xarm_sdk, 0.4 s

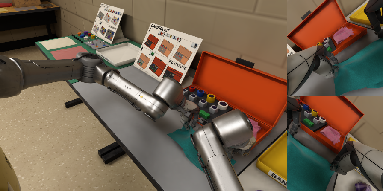R 712 -107 43, -1 0 -100, 100 8 -1, 0, tips 17 39 135, 18 53 135, 7 48 67, -12 47 60. L 690 80 40, -1 0 -100, -100 -8 1, 0, tips 19 -51 130, 26 -64 136, 2 -54 132, -11 -47 61. Base. Camera 227 -313 585, 45 70 -56, 84 -55 0
right.set_servo_cartesian([712.3, -107.1, 43.2, -179.6, -0.1, 94.7])
right.set_gripper_position(0)
right.move_thumb(16.6, 38.9, 134.7)
right.move_index(18.4, 52.8, 134.8)
right.move_middle(7.1, 48.4, 67.3)
right.move_ring(-11.5, 46.8, 60.2)
left.set_servo_cartesian([689.5, 79.9, 39.8, 179.6, 0.0, -85.1])
left.set_gripper_position(0)
left.move_thumb(19.0, -51.1, 130.1)
left.move_index(26.2, -64.3, 135.6)
left.move_middle(2.1, -53.6, 132.2)
left.move_ring(-10.7, -46.6, 60.7)
base.move(0.0, 0.0, 0.0)

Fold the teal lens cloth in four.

right.set_servo_cartesian([726.1, -105.3, 30.8, -180.0, -0.2, 94.7])
right.set_gripper_position(2)
right.move_thumb(22.7, 80.7, 112.5)
right.move_index(27.3, 14.8, 110.5)
right.move_middle(7.1, 48.4, 67.2)
right.move_ring(-11.6, 46.9, 60.3)
left.set_servo_cartesian([699.8, 80.7, 28.4, 179.9, -0.2, -85.1])
left.move_thumb(21.9, -76.4, 115.8)
left.move_index(21.8, -42.8, 126.4)
left.move_middle(5.8, -42.9, 125.7)
left.move_ring(-10.6, -46.6, 60.6)
